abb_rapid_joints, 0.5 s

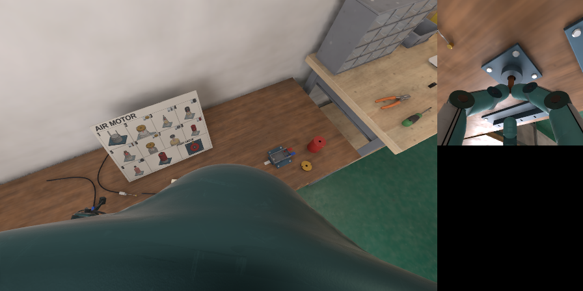R joints -93 16 80 -8 -59 -135, 23 470 48, -34 9 -94, -54 -84 12, 28, tips 0 -10 152, 9 5 153, -39 23 153. Torso joints 727. Base. Camera 92 9 840, 44 6 -90, 14 -99 0
MoveAbsJ [-92.5,16.0,79.5,-7.6,-58.7,-135.0], vmax, fine, tool0;
g_MoveTo 27.5;
Set_thumb [0.0,-10.1,152.3];
Set_index [9.1,5.3,152.5];
Set_middle [-39.4,22.8,152.6];
Set_torso [726.7];
Set_base [0.0,0.0,0.0];

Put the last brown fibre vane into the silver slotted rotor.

MoveAbsJ [-100.4,19.9,74.8,-26.7,-67.6,-119.8], vmax, fine, tool0;
g_MoveTo 27.8;
Set_thumb [0.0,-10.2,152.1];
Set_index [8.7,4.7,152.6];
Set_middle [-39.7,22.9,152.6];
